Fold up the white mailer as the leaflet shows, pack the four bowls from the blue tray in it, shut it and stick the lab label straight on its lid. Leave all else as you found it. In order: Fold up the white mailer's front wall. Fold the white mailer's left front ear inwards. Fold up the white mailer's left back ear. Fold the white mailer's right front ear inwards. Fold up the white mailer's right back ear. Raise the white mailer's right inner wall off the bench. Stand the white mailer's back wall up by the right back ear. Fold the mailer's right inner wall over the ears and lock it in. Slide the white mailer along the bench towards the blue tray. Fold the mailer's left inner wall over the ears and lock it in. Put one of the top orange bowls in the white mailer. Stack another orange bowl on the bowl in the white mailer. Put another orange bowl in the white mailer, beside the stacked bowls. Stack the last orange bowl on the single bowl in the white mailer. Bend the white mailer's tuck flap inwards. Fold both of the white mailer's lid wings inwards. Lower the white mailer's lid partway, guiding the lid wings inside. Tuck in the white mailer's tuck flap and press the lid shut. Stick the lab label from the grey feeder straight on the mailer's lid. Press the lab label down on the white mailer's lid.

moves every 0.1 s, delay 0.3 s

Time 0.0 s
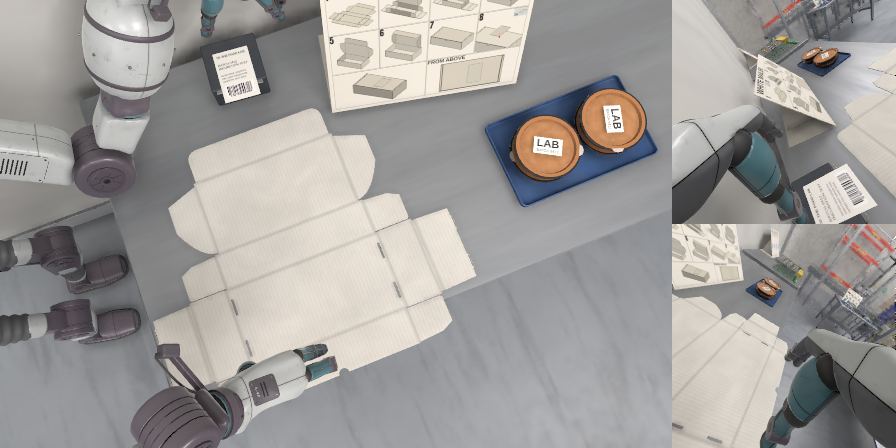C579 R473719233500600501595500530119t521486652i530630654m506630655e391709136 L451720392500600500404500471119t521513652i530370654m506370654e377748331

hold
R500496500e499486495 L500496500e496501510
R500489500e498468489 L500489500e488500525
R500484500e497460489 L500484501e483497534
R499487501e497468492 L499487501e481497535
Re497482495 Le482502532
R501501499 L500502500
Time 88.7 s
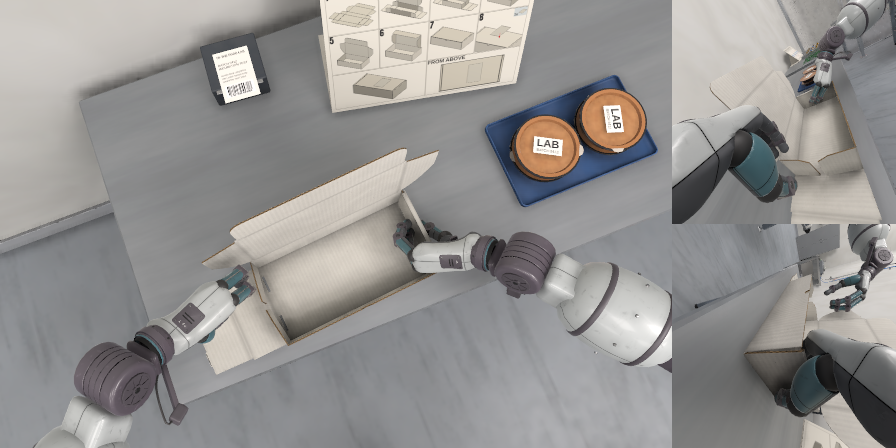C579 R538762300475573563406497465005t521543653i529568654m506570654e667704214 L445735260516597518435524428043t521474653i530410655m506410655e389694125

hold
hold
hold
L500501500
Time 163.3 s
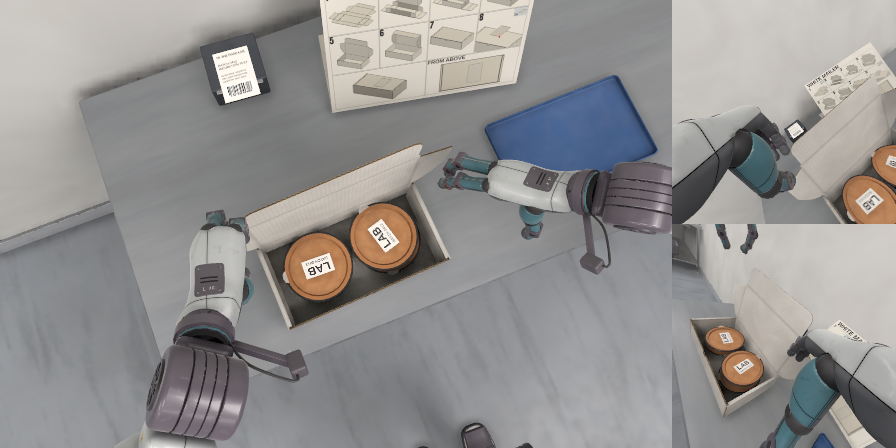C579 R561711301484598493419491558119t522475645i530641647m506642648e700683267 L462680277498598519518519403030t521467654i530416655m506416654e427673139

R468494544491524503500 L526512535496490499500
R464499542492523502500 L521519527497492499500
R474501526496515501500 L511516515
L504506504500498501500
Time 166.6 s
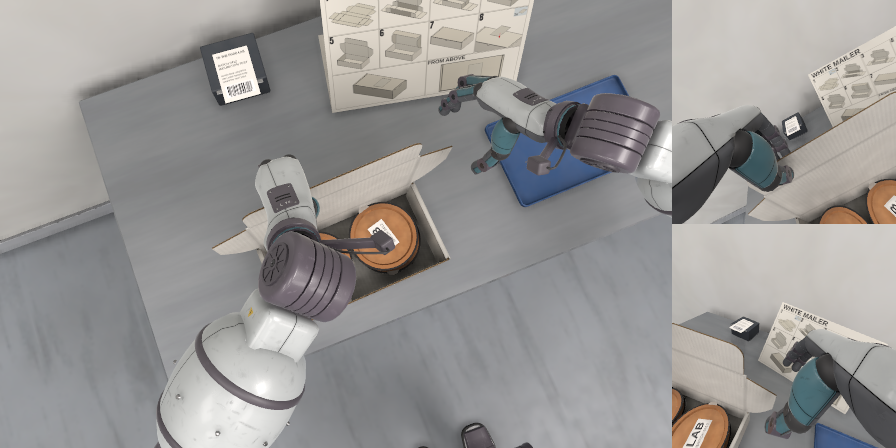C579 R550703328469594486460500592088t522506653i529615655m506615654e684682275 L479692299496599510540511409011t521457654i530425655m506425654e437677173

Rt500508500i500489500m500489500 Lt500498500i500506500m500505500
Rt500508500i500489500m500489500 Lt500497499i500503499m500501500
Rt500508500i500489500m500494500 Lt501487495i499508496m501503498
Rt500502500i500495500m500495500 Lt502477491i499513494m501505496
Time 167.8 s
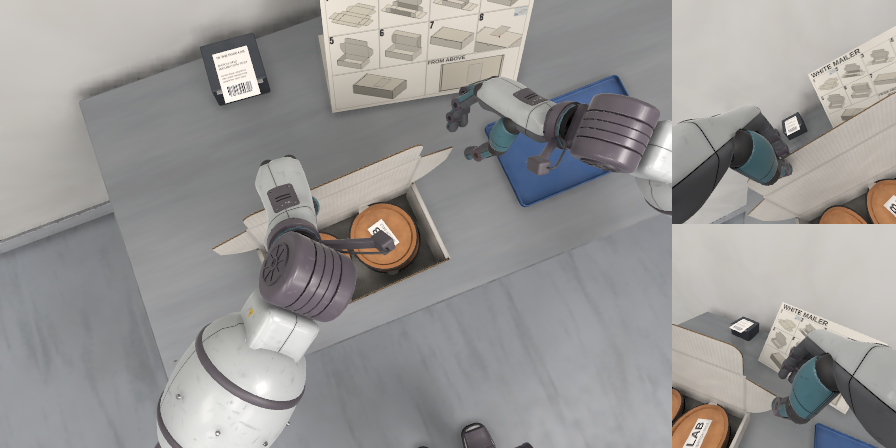C579 R550703327469594486460500592034t522531653i530585655m506587654e684682275 L479692298496599509540510409000t521450653i529433655m506432654e437677173

hold
L503499491510500504500e492503481
L507501482520500509500
L509503477525500511500
L508505478525500511500
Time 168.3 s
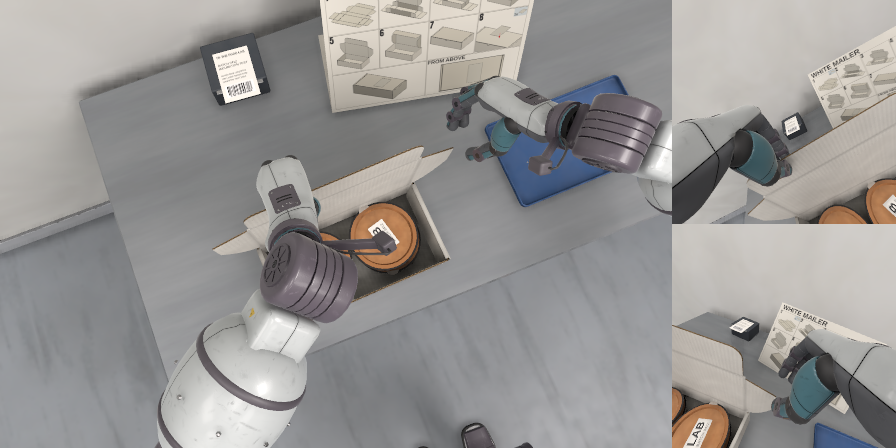C579 R550703327469594486460500592036t522530653i530586655m506586654e684682275 L479692298495599511540512409000t521450653i528433655m506432654e436677171

L507508482524500510500
L506511486524500510500e496524469
L506515488525500511500e499527472
L505519490525500511500t504476491i501520492m500510495
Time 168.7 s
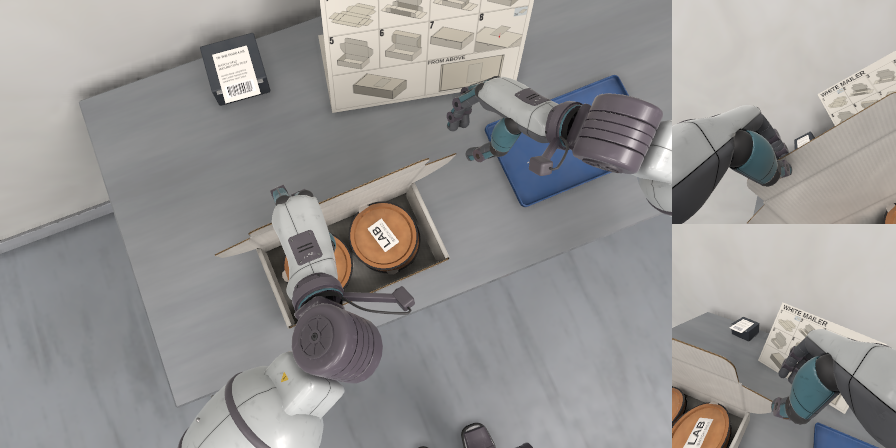C579 R550703327469594486460500592036t522530653i530586655m506586654e684682275 L482693291480587544535548420000t521450653i528432655m506431655e432686155

L503523493524500511500
L501527497524500510500
L500533501523500510500e511538487
L499537503523500511500e513537493
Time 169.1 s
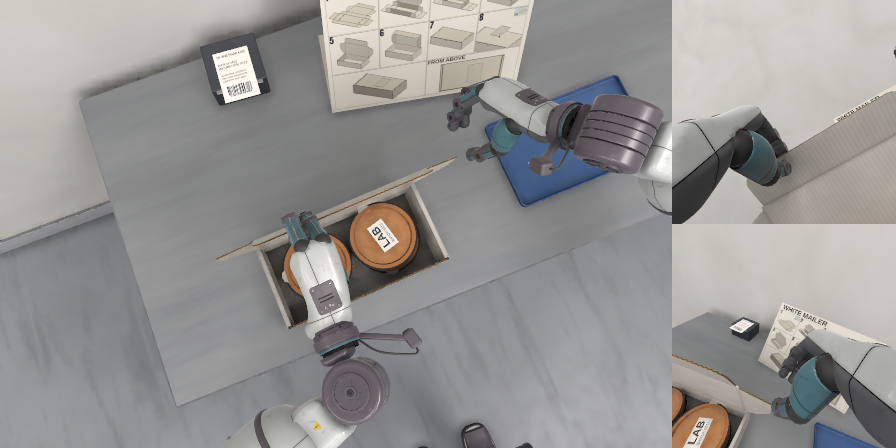C579 R550703327469594486460500592036t522530653i530586655m506586654e684682275 L484695286468562572525579444000t521448652i530430656m506429655e432698144

L498539507521500510500e515536499
L497539509518500508500e516533505
L498528508511500505500t503476490i498520492m501510496
hold
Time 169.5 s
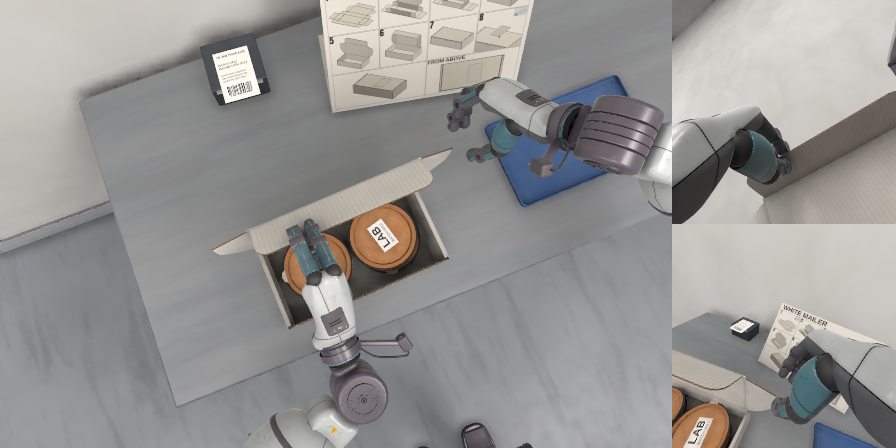C579 R550703327469594486460500592036t522530653i530586655m506586654e684682275 L484703286462528588512596474000t522447653i531430656m506429655e437713140

hold
hold
L502497499493499497500t502479492i498515494m500507497
L503488496488499495500t501492497i499506498m500503499
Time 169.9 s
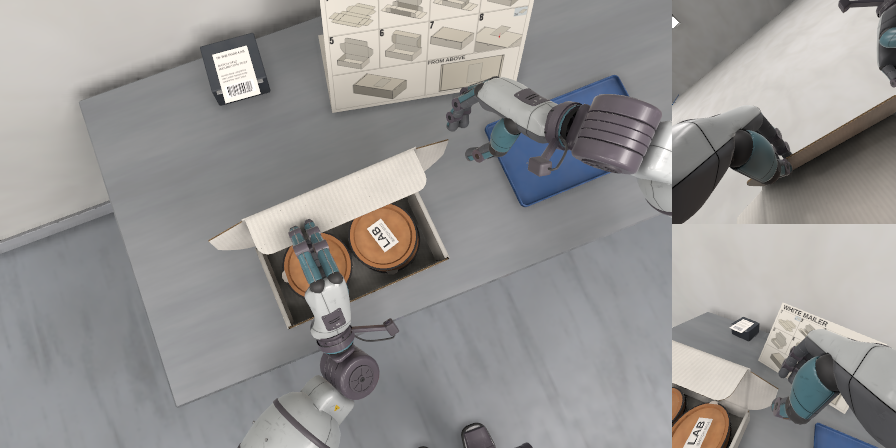C579 R550703327469594486460500592036t522530653i530586655m506586654e684682275 L483710287461513591505599488000t522449653i532431655m506430655e439718141

L504482494485500494500t500501500i500499500m500499500
L504483493485500494500
L504483494486500494500i500499500m500499500e490477500
L502485496486500494500t500501500m500499500
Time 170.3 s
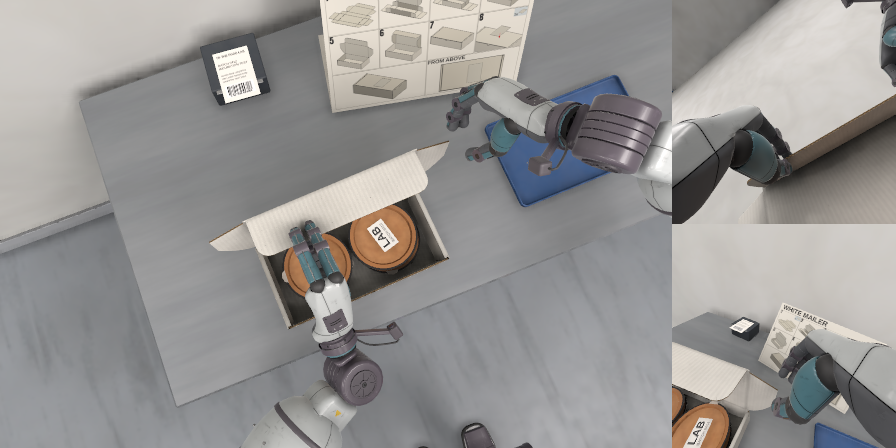C579 R550703327469594486460500592036t522530653i530586655m506586654e684682275 L484706286461523589510597479000t522450653i532431655m506430655e437714139

L502484497486500494500t500503500i500498500m500498500
R500501500 L502483495485500494500t500508499i500494499m500494499
L503477488482500493500t500510500i499492499m500492500
L501473481478501491500t500511500i499491499m500490500e488460500
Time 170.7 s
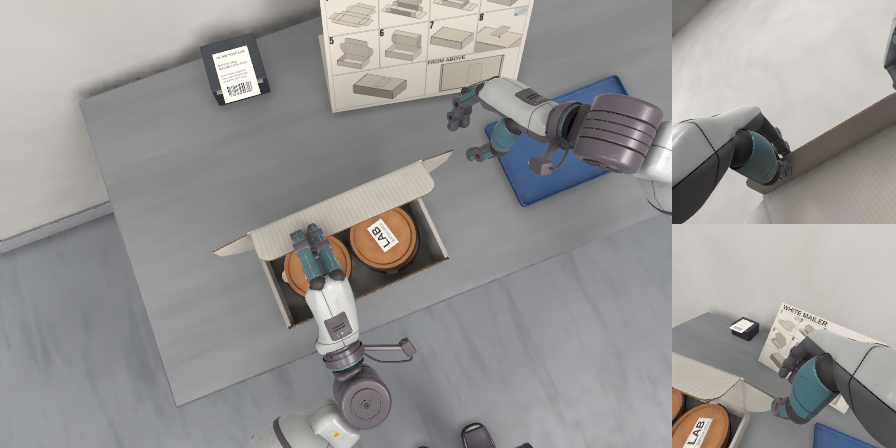C579 R550703327469594486460500592036t522530653i530586655m506586654e684682275 L486701283463541584517591463002t521451654i532429656m506428655e434707140

L487479475478503488500t500511500i499491500m500490500e485454479
L468488472479505486500t500510500i499492500m500491500e485454454
L453497470481506484500m500495500e489458438
L446501471482506483500m500499500e493462435
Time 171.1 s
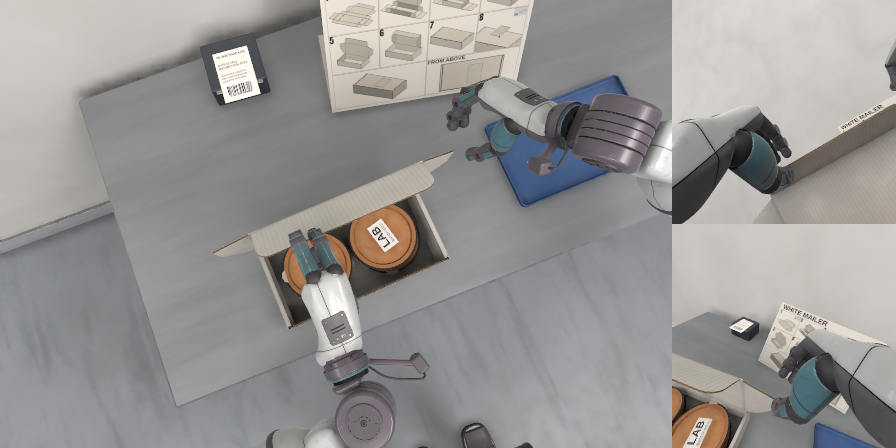C579 R550703327469594486460500592036t522530653i530586655m506586654e684682275 L486692277471568568527574438023t521463653i531420655m506418655e429690138

L444506478483506483500
L446509491483505482500m500501500
L453515515483503481500
L460522537483502481500
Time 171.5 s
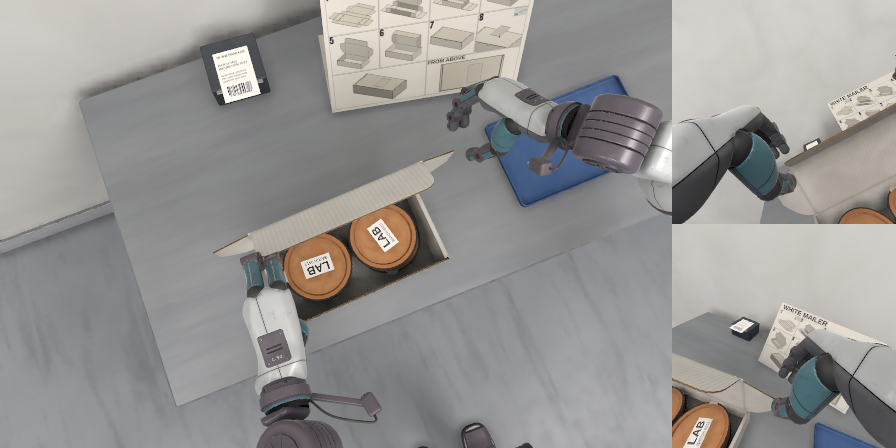C579 R550703327469594486460500592036t522530653i530586655m506586654e684682275 L468692264493588548535547419037t521471653i530413655m506412655e426675114

L465528549483501482500e501513561
L469526548485500484500e504511562
L482515530491499490500e504506541
L494506509497499497500e502503516
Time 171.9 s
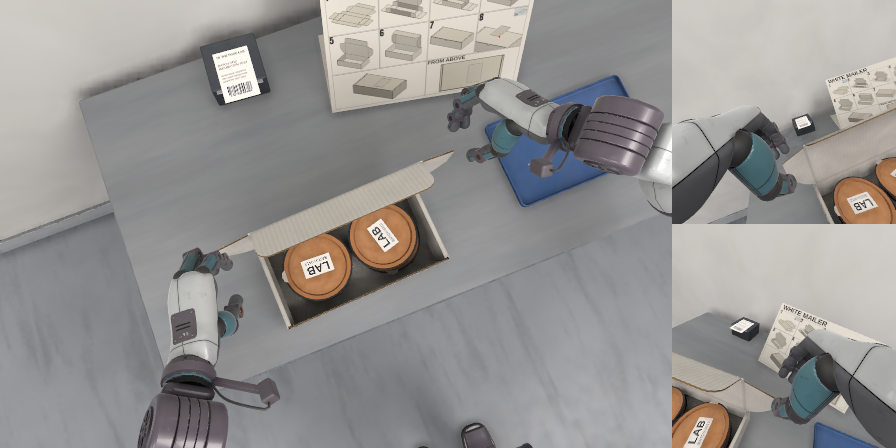C579 R550703327469594487460500592036t522530653i530586655m506586654e684682275 L450699271520595524539515409037t521471653i530413655m506413655e426677126

Le500500501
hold
L500500500
hold
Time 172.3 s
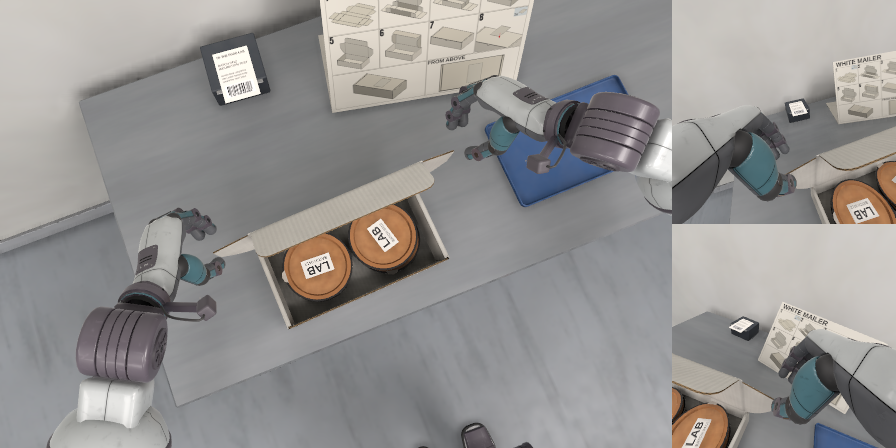C579 R550703327469594486460500592037t522530653i530586655m506586654e684682275 L444705281532594513540499408037t521471653i530413655m506413655e427678137

hold
L500501501
L500501501
hold
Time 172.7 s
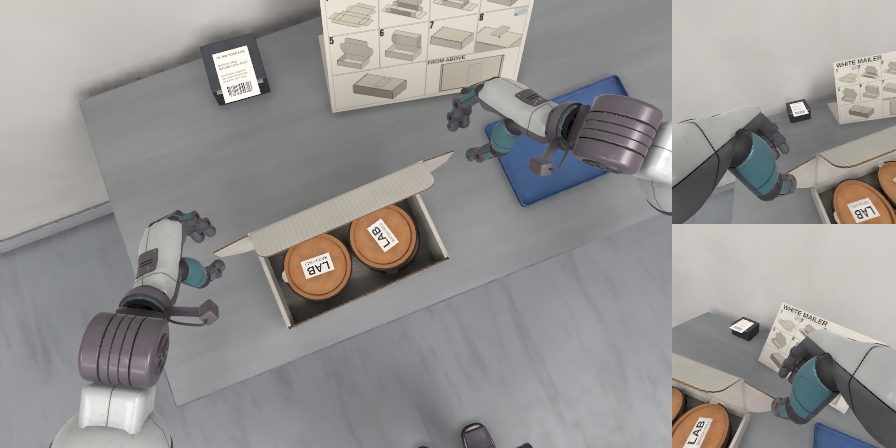C579 R550703327469594486460500592037t522530653i530586655m506586654e684682275 L444705281531594514540500408037t521471653i530413655m506413655e427678136

hold
R490516493t500502500i500499500m499499500 L504517502t500498500i500502500m500502500
R481533486t500505500i500495500m499495500e492513501 L508533503t500495500i500505500m500506500
R482546488t500505500m500495500e493518499 L507543504t500495500i500505500
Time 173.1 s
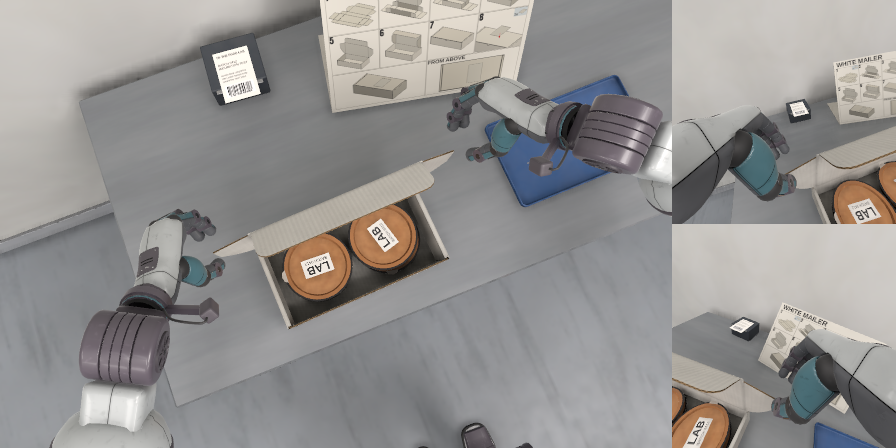C579 R550703327469594486460500592037t522530653i530586655m506586654e684682275 L444705281531594514540500408037t521471653i530413655m506413655e427679137

R490544496t500505500i500495500m500495500e498518497 L502539503t500495500i500505500m500506500
R497529499t500504500i500495500m500495500 L501524501t500496500i500505500m500506500
Rt500504500i500495500m500495500 L501509500t500496500i500505500m500506500
Rt500504500i500495500m500495500 Lt500496500i500505500m500506500
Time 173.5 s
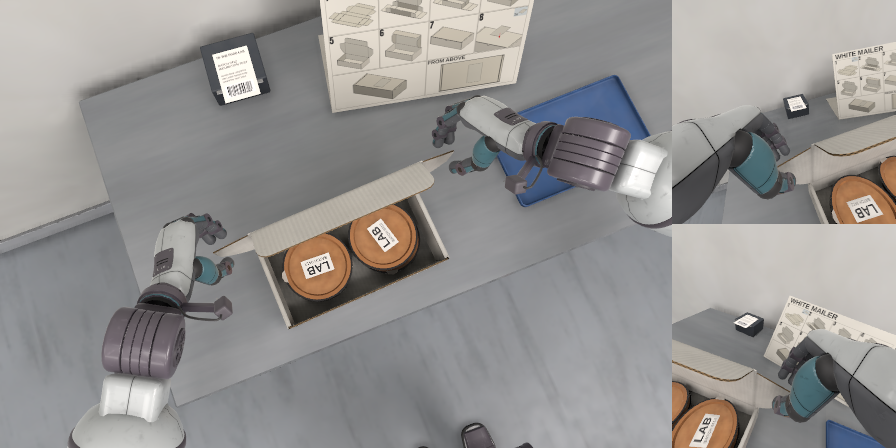C579 R544717323469594486460500592027t522534653i530582655m506582654e681688275 L446718282531594514540500408028t521466653i530418655m506418655e428684137

R501500499t500505500i500495500m500495500 Lt500496500i500505500m500506500
R500501500t499505500i500495500m500495500 L500500500t500496500i500506500m500506500
Rt499505500i500494500m500495500 Lt500495500i500506500m500506500
Rt500505500i500494500m500495500 Lt500495500i500506500m500506499
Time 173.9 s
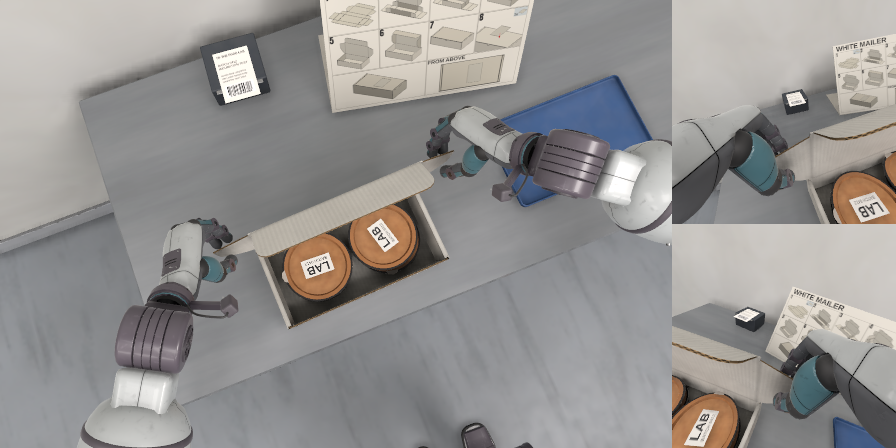C579 R544721323469594486460500592016t522539653i530576655m506576654e682690274 L447722283531594514540500408016t522461653i530424655m506426655e428684136

R500500500t500505500i500494500m500495500 Lt500495500i500506500m500505499
Rt500505500i500498500m500495500 Lt500495500i500505500
Rt500505500m500496500 Lt500497499i500503499m500501499
Rt501506498i500494498m500498499 Lt501491497i500505497m500503498
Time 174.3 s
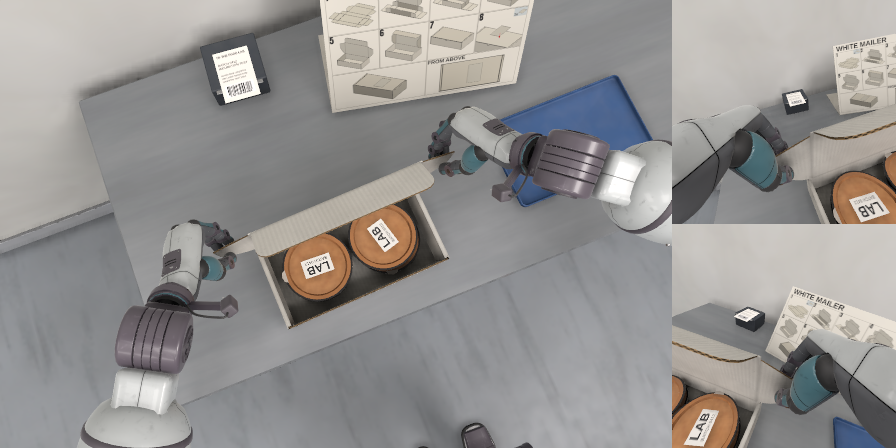C579 R544722323469594486460500592004t521546653i530569655m506570655e682690274 L447723283531594514540500408003t522456653i530431655m506433655e428684137

Rt501512495i499489496m501497497 Lt501485494i499509495m500505497
Rt502517493i499486495m501495497 Lt502483494i499510496m500506497
Ri499488495 Li499510496
Rt502517494i500487495m500494498 L500498499m500506497
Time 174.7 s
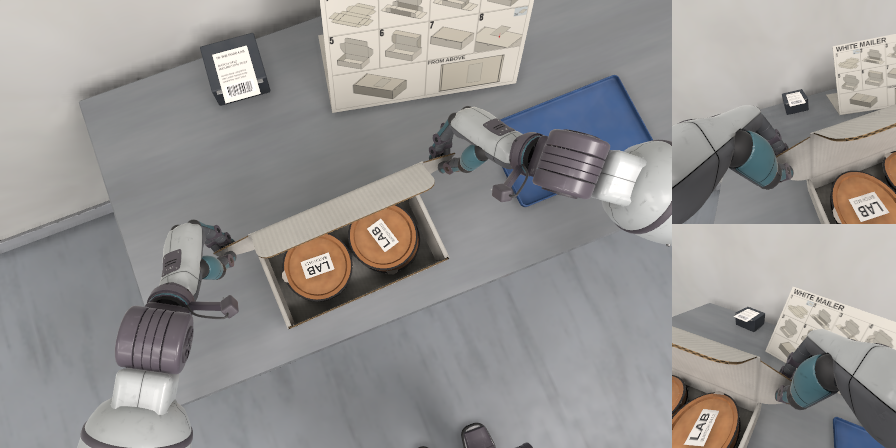C579 R544722323469594486460500592000t522548654i530567655m505567655e682690274 L447723283531594514540500408000t522454653i530434654m506434654e428684136

L500498498
hold
L499497499
hold
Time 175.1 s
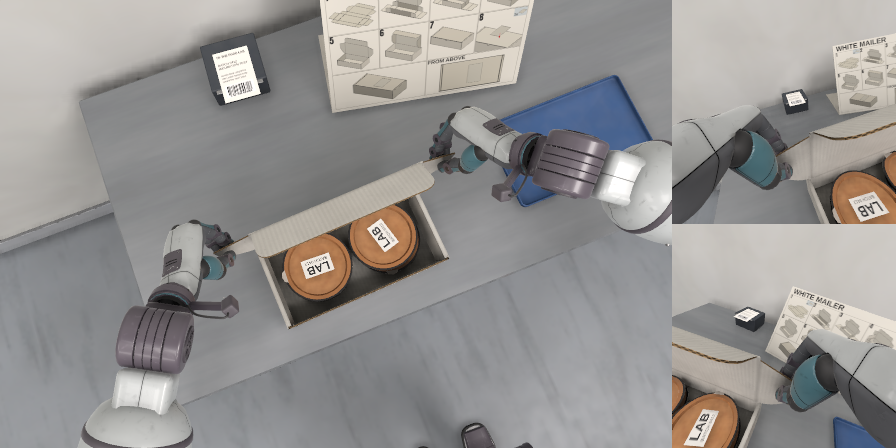C579 R544722323469594486460500592000t522548653i530566655m506567654e682690274 L447723283531594514540500408000t521453653i529435654m506434654e428684136

hold
R501500499500501500500 L500498499499499500500
R501499497498506499500 L501498497498493499500
R502499494496512498500 L503498495496487498500
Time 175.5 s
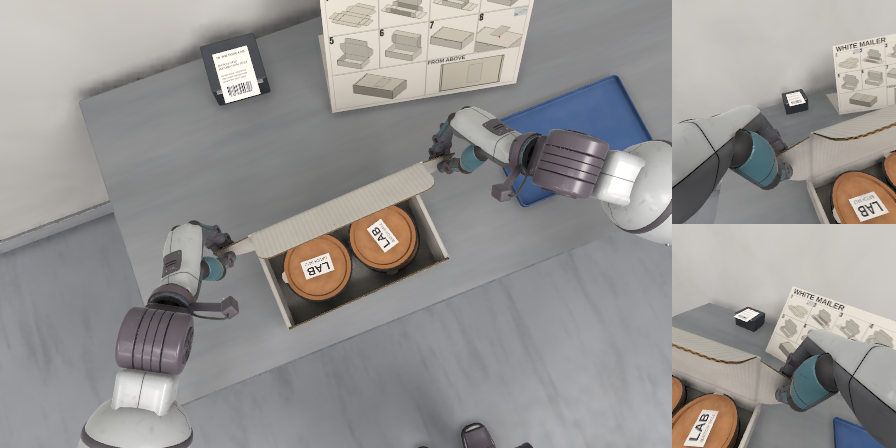C579 R544722323469594486460500592000t522548653i531566655m506566655e682690274 L447723282531594514540500408000t521453653i529435654m505434654e428684136

R501500492495515498500 L504498494495485498500
R501500492495516498500 L505498494494485498500e500495505
R500499491494516498500 L506498494494484498500e500494506
R499499490494515497500 L508498495495484498500
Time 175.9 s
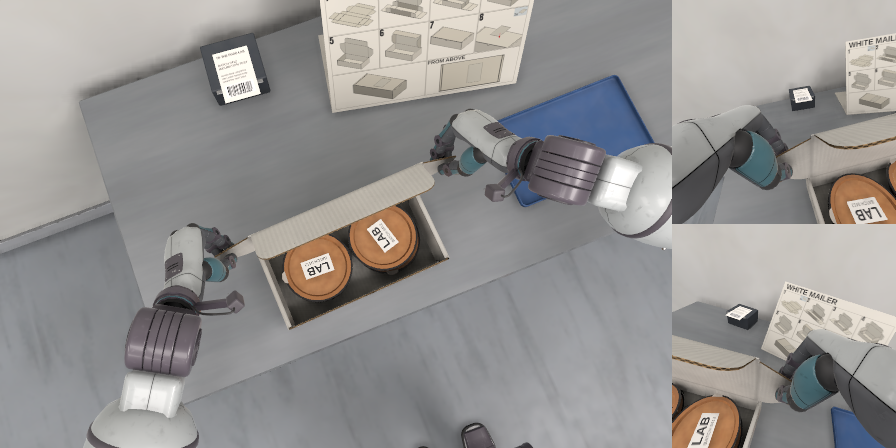C579 R544722321468594487474505596000t522548653i531566655m506567655e680690275 L447722281531594514553495416000t521453653i529435654m505433654e428684136

R498500489495515497500 L510499495495485498500t503484495i500509497m501508497
R496499488495515498500 L511498495494485497500
R494499486494515498500e481497506 L513498495494485497500
R493499485494515497500 L516498496494485497500
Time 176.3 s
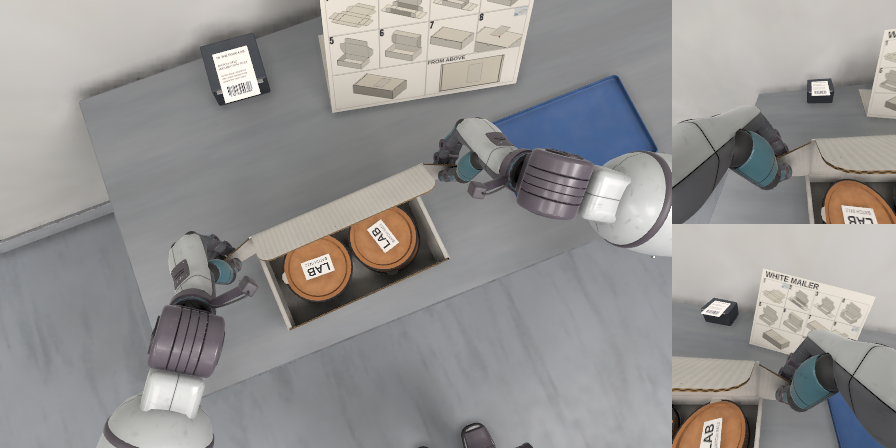C579 R545722319468594486494512599000t521548653i531566655m506567655e676690276 L449722279531594515569488429000t520453653i529435654m505433654e428682138

R491500483494515497500 L519498496494485498500
R489500482495514498500 L520499497495486498500
R491501487497508498500 L515499499496492499500
Rm500500499 Lt501483494m500502499
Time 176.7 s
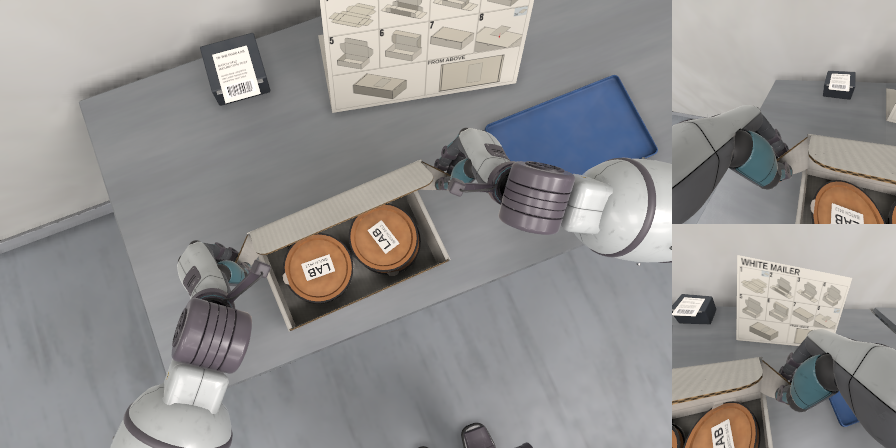C579 R543721313468594487521520596000t522548653i531568655m506564654e667689278 L454722276531594515584480450000t521453653i530433655m506436654e428683143

hold
R496502496498498500500
Rt499517494m500498499
R496502497499497500500t499513496i499488496m500499500 Lt500487495i500510496m500501499
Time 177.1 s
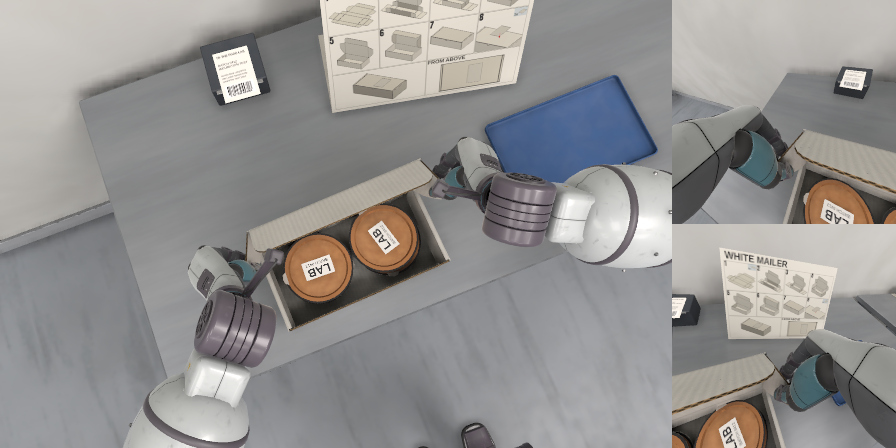C579 R542721311469594489530521593000t524548653i531570656m506563652e663689279 L457722275530594515588478458000t523454653i529431655m506438653e429683147

R498502499500493501500t500504499i500496499 L502501501501506499500t500496499i500504499m500501500
R500502501501488502500t500500499i500501500m500501500 L498501501503511500500t500501500i499500500m500499500e497496489
R502503503502486502500t500500499m500502500 L496502501503513501500i500499500
R504503504503486502500t499500500i500501500 L494502501504513501500t500501500
R504502505504487502500t500499500m500502500e519498496 L493502501504513501500t500501500i501499500m500498500
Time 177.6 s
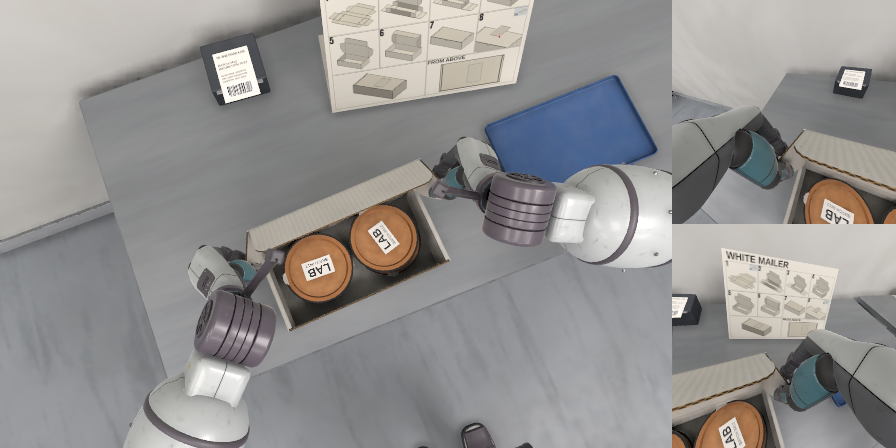C579 R542721311469594488525520595000t524546654i530571656m506563652e665690279 L457722275530594514586479454000t523454653i529431656m506438653e429682145

R507501505504487502500t500497500i500502499m500504500 L491501498504513501500t500503500i500498500m500496500
R518497503504486502500t499494500i500506499m500509501 L486497488505514501500t499506499i500493499m500491500
R531493501505484503500t498491500i500509499m500512502 L479493477506516502500t499508500i500492499m500489500
R533491501506483504500t498490500i500509500m500513502 L477490476506517502500t499510500i500490499m500485501
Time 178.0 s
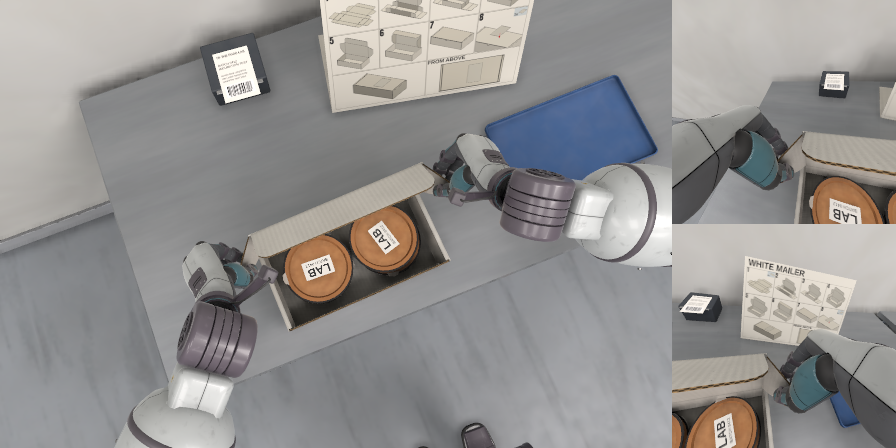C579 R544722313469594487506516599003t524545653i530573656m506565652e673689277 L454722276531594513577484438003t523456654i530429656m506435653e428682139

R527491504505483504500t498489500i500509500m500512501 L480492483506517501500t499511500i500490500m500486501
R514494511504483505500t499489500i500509500m500512500e526495489 L483494498507517500500t500511500i500490500m500488501
R501498517504483506500t499489500i499510500m500511500 L486497511508516499500t500511500i500490500m500489500
R493498520504484506500t500490500i499509500m500510500 L489499518508516499500t500510500i500490500m500490500
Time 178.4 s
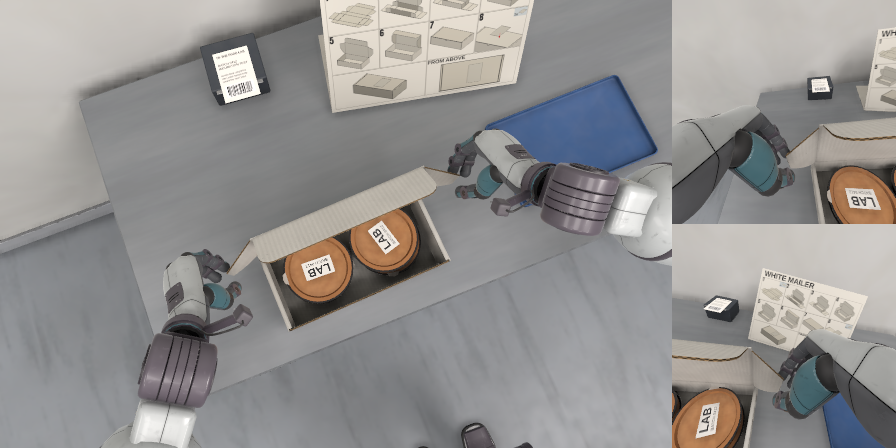C579 R555719314469594487482507598026t522535653i530582655m506580654e690688271 L446719268531594513560491421025t521466653i529419654m506420654e426680124

R491498521504484506500t500494500 L491498521508516499500t500506500
R490496521505484507500 L492496521508516499500t500502500
R489496519505484508500 L494496521508516499500e502507518
R485496516505484507500 L500496522509516499500
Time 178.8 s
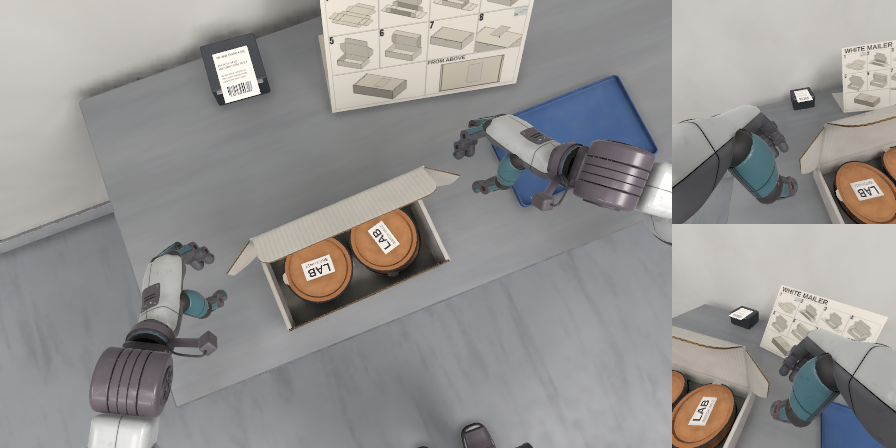C579 R555718320465593485459500591052t521522653i530594655m506593654e694689270 L441718272535592515539501408052t521479653i529406655m506406654e426681126

R479496512506485507500 L507496523509515499500
R471496505506485507500 L515497524509515500500
R469497500505485506500e478507507 L519497522508515500500
R479498499503490504500 L514497514505509500500
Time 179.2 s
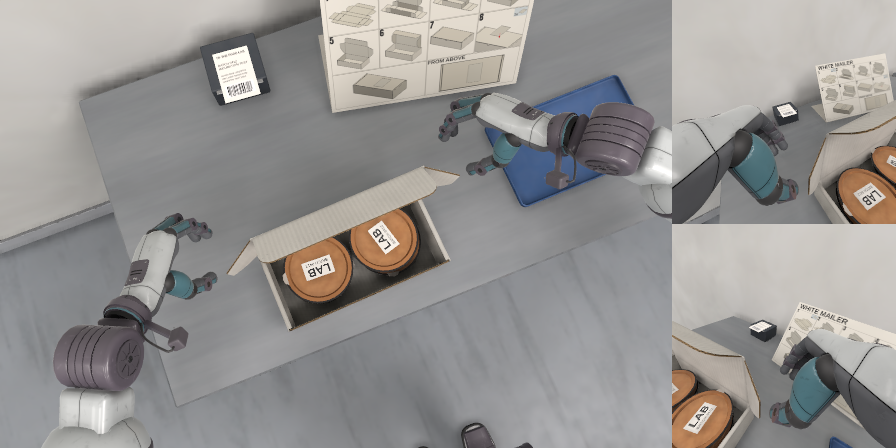C579 R549715327461590483438488578054t521521653i529595655m506595654e689691271 L440716282540590517516512402055t521480653i529404655m506404654e428685135

L506499504502503500500
hold
hold
L500500500
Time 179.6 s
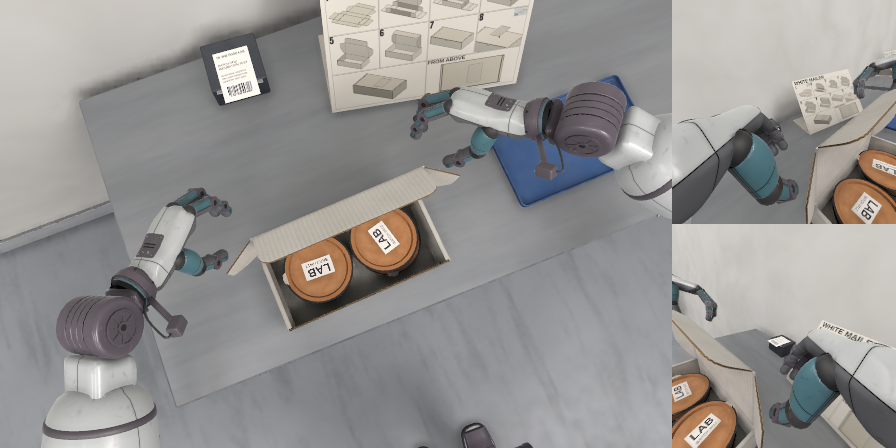C579 R539714328458589481427479565054t521521653i529595655m506595654e683693273 L446715289543588518499520402055t521480653i529404655m506404654e429689142

hold
R499501501 L500502502
L500502501
R500500500
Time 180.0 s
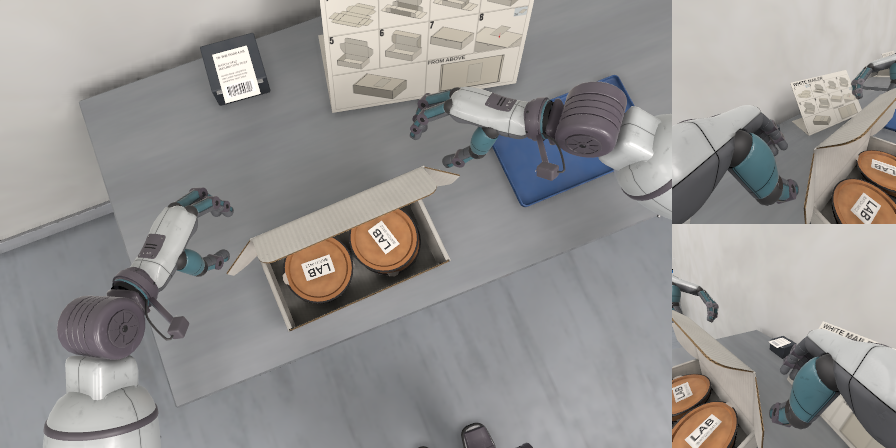C579 R539714328457588481427479565054t521521653i529595655m506595654e683693273 L446714289543588519499521402055t521480653i529404655m506404654e429689142

hold
hold
R498501485 L511501490
R497502470 L522502481
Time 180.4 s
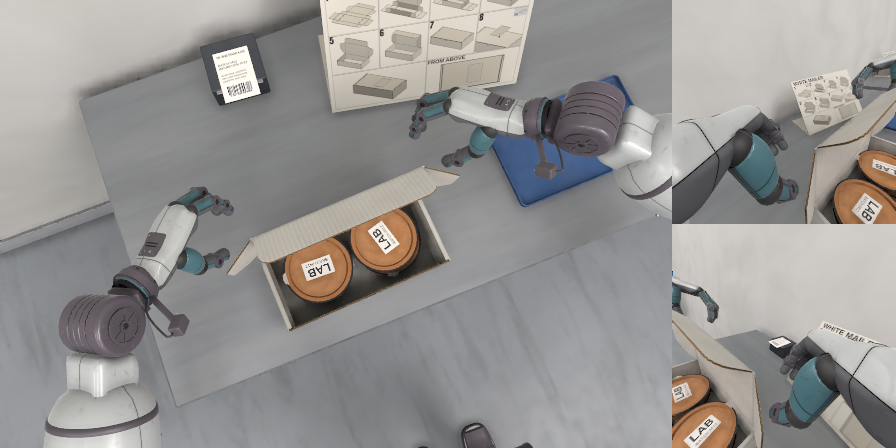C579 R539714328457588481427479565054t521521653i529595655m506595654e683693273 L446715289543588519499521402055t521480653i529404655m506404654e429689142

R493502464 L530502480
R487502465 L533501485e497495485
R480506469500500500500e493503502 L535506493e499497493
R477509473t504500500e489504503 L534508499t504500500e500501499
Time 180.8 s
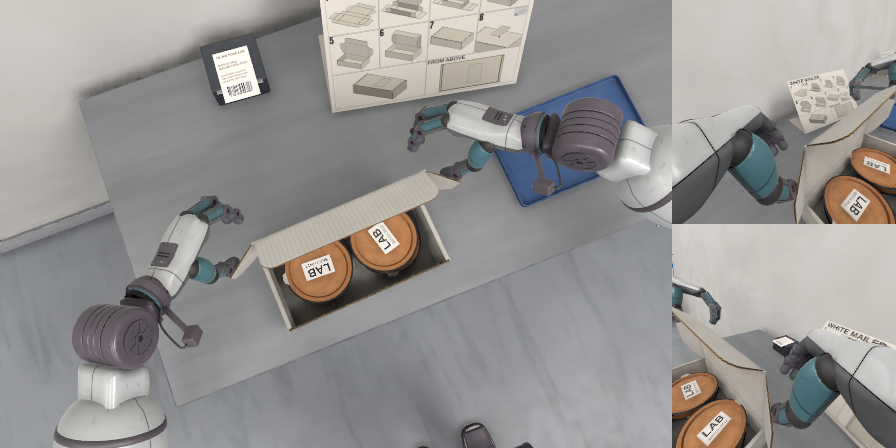C579 R538715319457588481428479566054t520521653i529595655m506595654e686694272 L454716284543588519500521402054t520479653i529404655m506404654e428689135

R481513474 L531513497e500502497
R488517475t506500500 L526517492t506499500e500504493
R495511484 L515511492
hold
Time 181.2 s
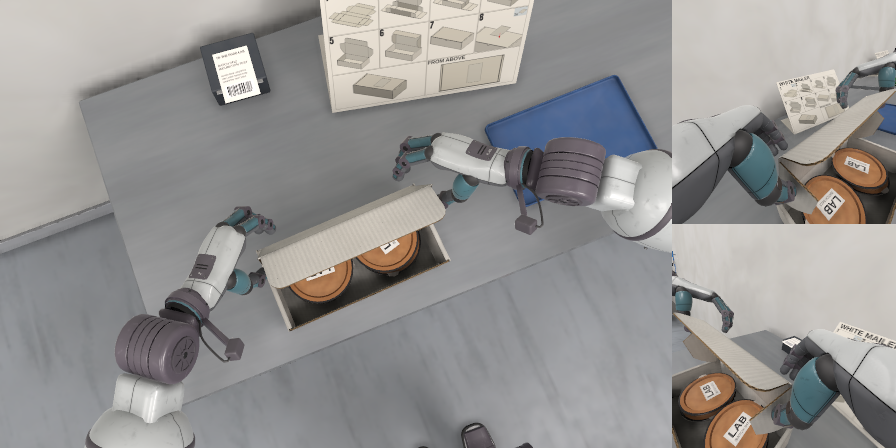C579 R531717308457588482427479565055t519520653i529595655m506595654e683695272 L466718282542589519499521402055t519480653i529404655m506404654e428688133

R499501498i501498499 Li500501500
Rt502502500 Lt502499501i501502500
hold
R499500499i501497500
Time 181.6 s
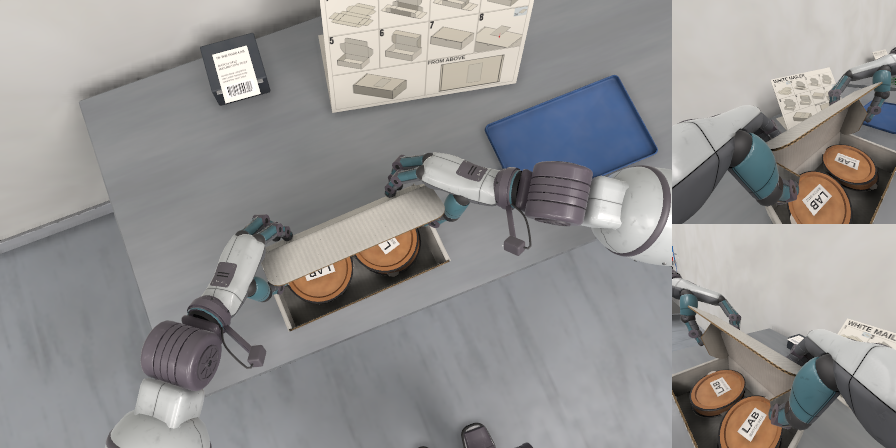C579 R529721303457588482428478566057t522519653i529597655m506595654e683698272 L471722279543588519499521402056t522480653i529403655m506404654e428689131

R500502498t501502500 L501502498501500500500t501498500
R502508493503500501500 L504508493503500501500
R504516488506500503500 L506515488506500503500t500498500
R506521485508499503500t500503500i500497500 L506520486508500504500
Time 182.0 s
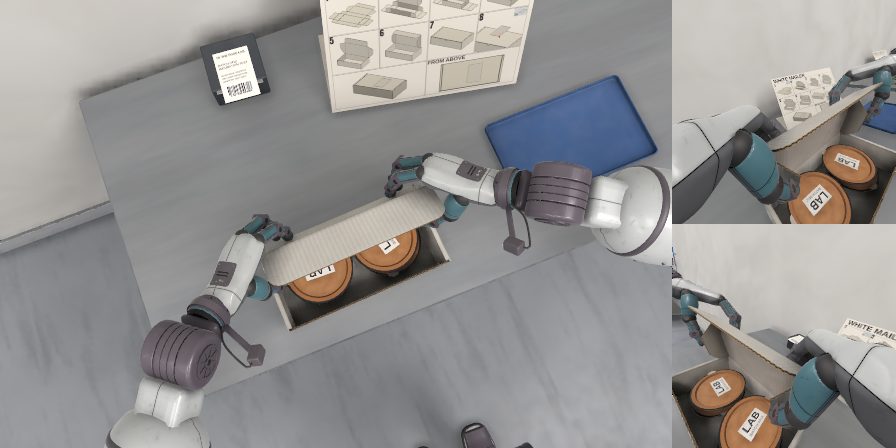C579 R529721302457588481428479566056t522519653i530597654m506595654e683698272 L471722279543588519499521402055t523480654i530404655m506404654e428689131

R506523486509499503500i500496500 L505522486509500504500
R506524489510500504500i500495500 L503523487510500504500t500498499i499503500
R507524491510500504500i500494500 L501523487510500504500
R509523493508500502500t499502500 L498522488508500503500t499498499i499504500
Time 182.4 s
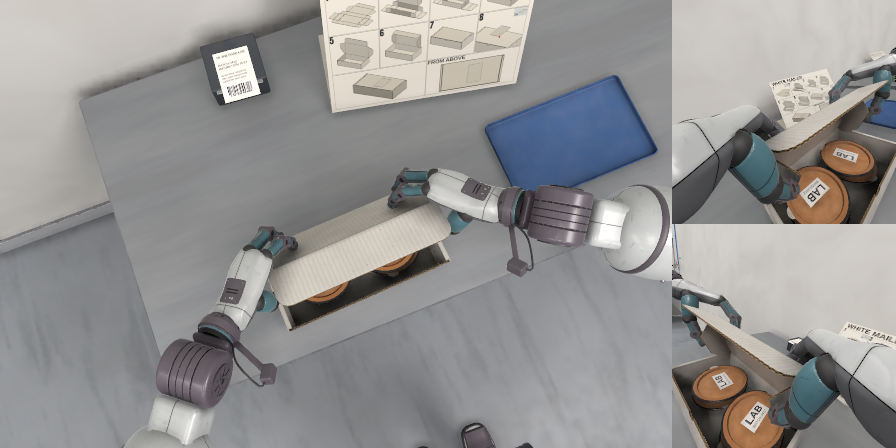C579 R531728297452587491429468562056t522520653i530598654m506595654e688704267 L474728274538588529498532405056t523480654i530403655m506404654e428690123

R513522495505500501500i499494500 L495520488505500502500i500504500
R517518500e518501490 L489517488
R519512503 L486511488
R513505503i499493499 L490505492499500500500t500499500i500504499
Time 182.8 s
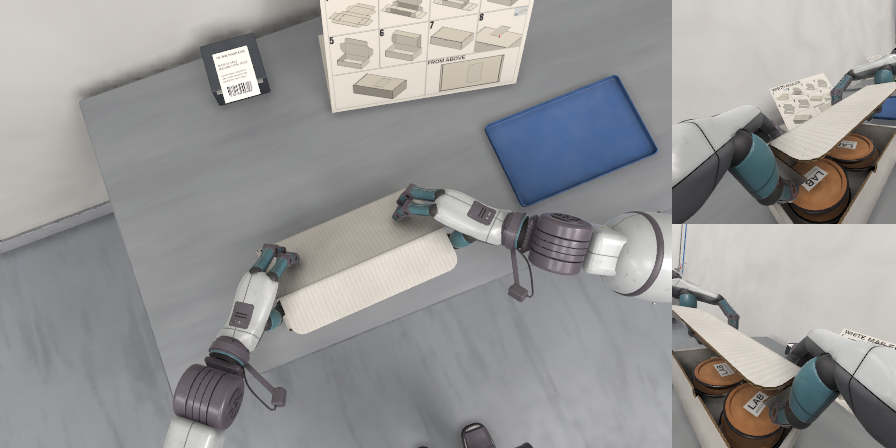C579 R535736294448585501431457558056t521521653i531597655m506595654e694712261 L473737269534586539496543410055t521479653i530403655m506404654e428691114

R505503501499500499500
L500501500i500504499
hold
Lt501499501
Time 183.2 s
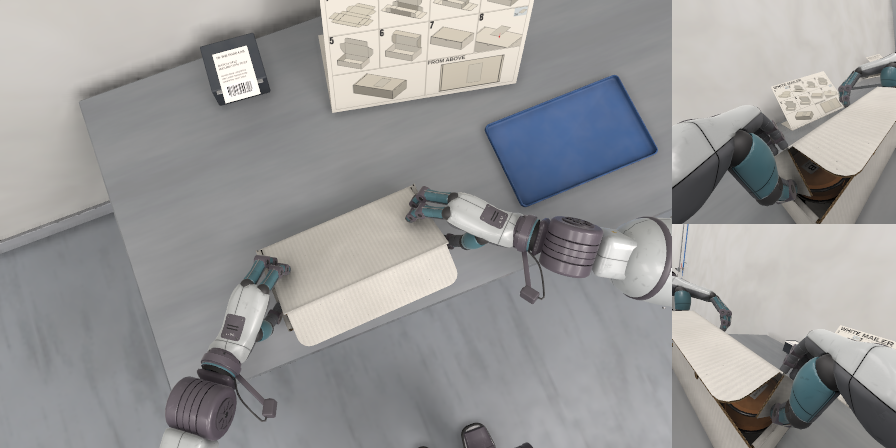C579 R540739295448585501431457558054t521521653i530595655m506595654e699710259 L469740266534586539496543410054t521479653i530404654m506404654e429690111

R507494501499501499500t501499500i500498500m500503500 L500500499
R522476504498503496500t501496500i499500500m500504500 L499500498
R531459503497506494500i500502500 L498500497500501500500t502500500i499503500
R525453493497509491500i500505500e510469506
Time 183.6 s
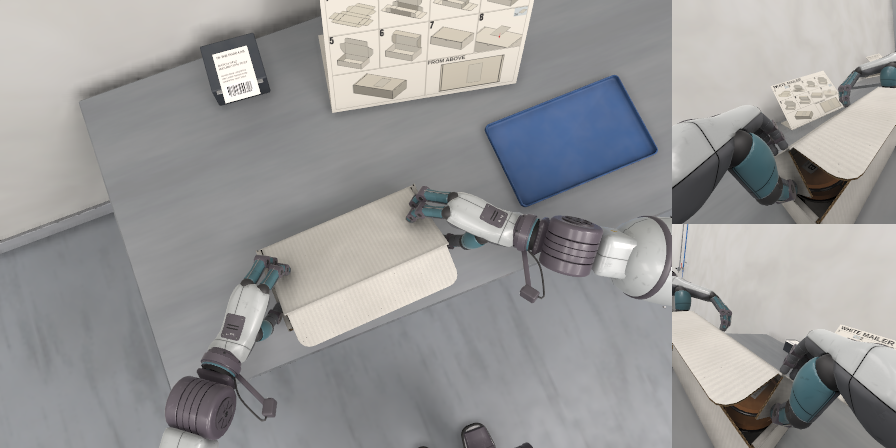C579 R541738296449586501431458559054t521521653i530594655m506596654e700709259 L469740266534586539496542409054t521479654i530405654m506404654e428690111

R508458480495512488500e489477515 L499501498
R488465467494515485500t500499500i500503500e460487528
R472474460494517484500e434492537 Li500505500
R459487462496515483500e413495539
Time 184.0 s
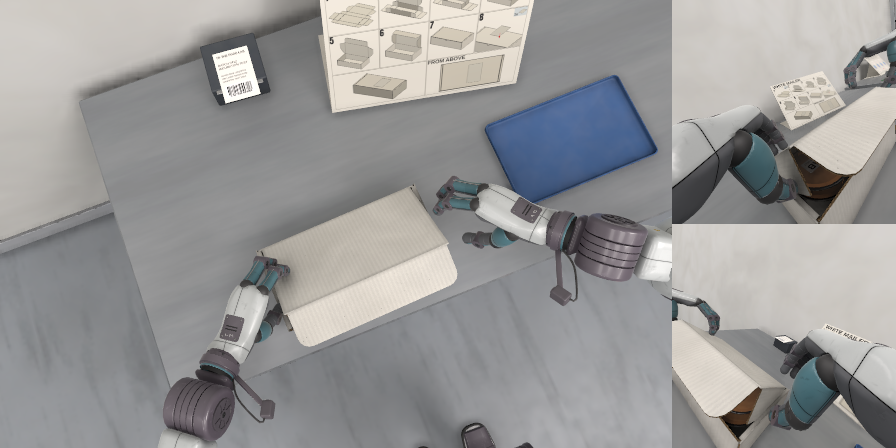C579 R551723294457590502434467567061t522517653i529597655m506599654e705700259 L469739266534586538495542410055t521479654i529404655m506404654e429690110

R451495468497513483500e402492535 Li500505500m500501501
R447504472497511483500e398491527 Lt501500500
R444508475498510484500e399491518 Lm500501500
R445517477499507487500e410499507
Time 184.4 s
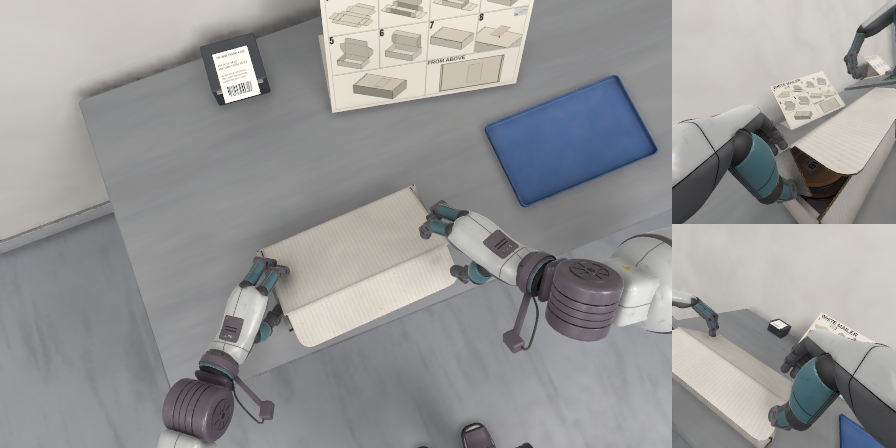C579 R540715279478598502445486582062t521517653i529599655m506599654e682697272 L469739265534586538495542410055t522479654i530404655m506404654e429690110

R448526479499504492500e428506499 Lt500500499
R466522486500502496500e456506496 Li500505499
R486510494
hold
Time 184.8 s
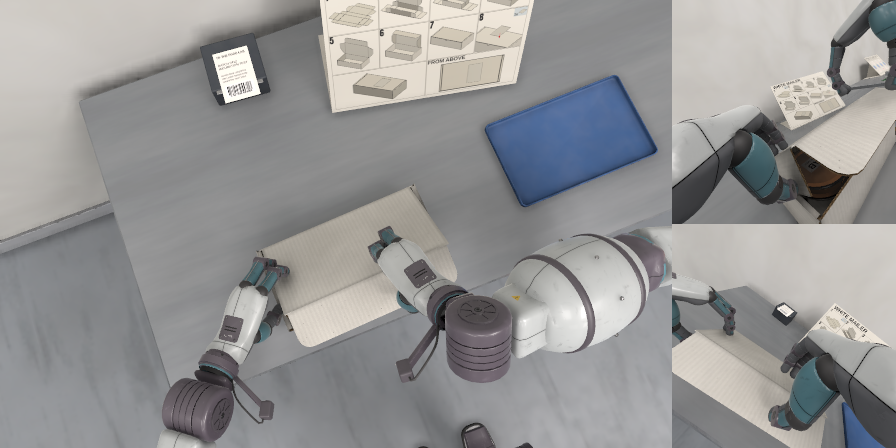C579 R516723268499600500455500589062t521517653i529599655m506599654e636696279 L468740265535586539495543410055t522480653i530404655m506404655e429690110

hold
hold
Lt501499501
R500499499
